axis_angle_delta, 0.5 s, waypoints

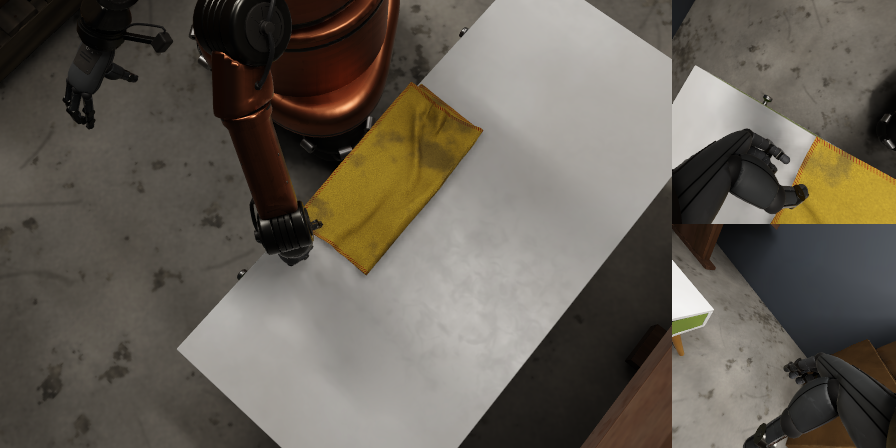R 488 81 714, 0 0 -100, 100 0 0, 81, tips 13 -10 103, 18 89 104, 3 90 105, -11 90 102. L 412 411 498, -67 7 -74, -73 16 67, 20, tips 13 -17 104, 12 -62 105, 6 -37 62, -8 -34 56. Camera 595 685 1678, -18 -20 -96, -66 75 -3

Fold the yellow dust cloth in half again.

right position: 0.0 0.0 0.0
left position: -3.7 -0.3 -0.3; rotation: -0.20 -0.60 -0.77 34.0; gripper: 2.0; thumb: 0.0 0.0 0.0; index: 0.0 0.0 0.0; middle: 0.0 0.0 0.0; ring: 0.0 0.0 0.0
